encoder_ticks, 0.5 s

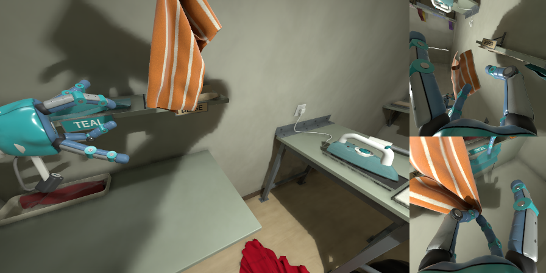R joints 76 55 -42 123 66 -71 45, 478 -80 1413, 63 54 -56, 43 36 83, 0, tips 0 -7 121, 76 0 122, 0 4 119, -76 0 122. L joints 34 53 -57 116 41 -2 -15, 448 72 1185, 47 -88 -9, 41 31 -86, 40, tips 0 27 123, 96 0 109, 0 -26 123, -94 0 111. Torso joints 674. Base. Head -18 32. Camera 161 -28 1290, 81 -26 -53, -31 -95 0
2914,2670,1575,3445,2803,1241,2558,0,0,-7,121,76,0,122,0,4,119,-76,0,122,2431,2655,1404,3366,2516,2028,1879,40,0,27,123,96,0,109,0,-26,123,-94,0,111,674,0,0,2048,1843,2412

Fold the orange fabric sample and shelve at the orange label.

2959,2644,1575,3420,2817,1215,2568,0,0,16,102,76,0,121,0,-24,93,-76,0,122,2416,2626,1355,3264,2409,2275,1792,40,0,26,123,97,0,109,0,-26,123,-96,0,108,674,0,0,2048,1843,2411
